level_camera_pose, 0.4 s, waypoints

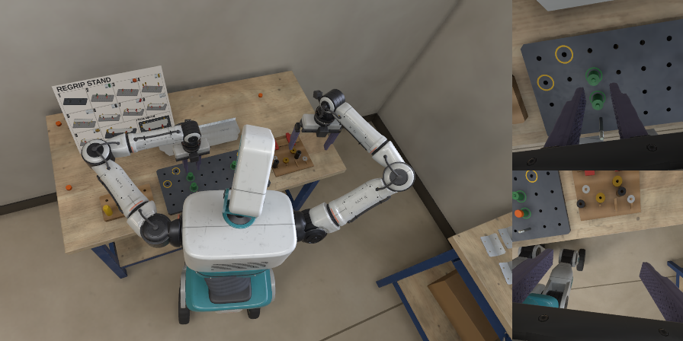R 357 1035 700, 0 100 0, 100 0 8, 128. L -79 1232 678, 0 100 0, 93 0 36, 36. Base. Camera 1328, 13 87 48, 99 -15 0
R589759425500600500600500508128 L480808419500600500593500536036 B500500500

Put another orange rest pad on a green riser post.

L440808413500600500593500536036
